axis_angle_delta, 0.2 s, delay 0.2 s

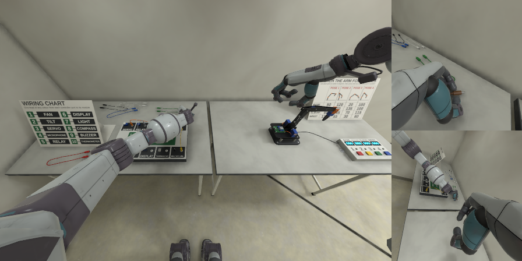R 563 -370 391, 0 0 -100, 57 82 0, 9, tips 24 37 133, 26 79 136, 9 54 93. L 915 53 6, 53 -40 -75, -60 -80 0, 8, tips 24 -38 134, 26 -79 135, 8 -54 93. Base. Head 0 51. Camera 134 0 740, 63 0 -78, 0 -100 0

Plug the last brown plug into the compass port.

right position: 0.0 0.0 0.0; thumb: 0.0 0.0 0.0; index: 0.0 0.0 0.0; middle: 0.0 0.0 -0.1
left position: 0.2 0.1 -0.3; rotation: 0.02 0.03 1.00 1.0; gripper: 0.9; thumb: 0.0 0.0 0.0; index: 0.0 0.0 0.0; middle: 0.0 0.0 0.0
base: 0.0 0.0 0.0
head: -0.1 -0.2
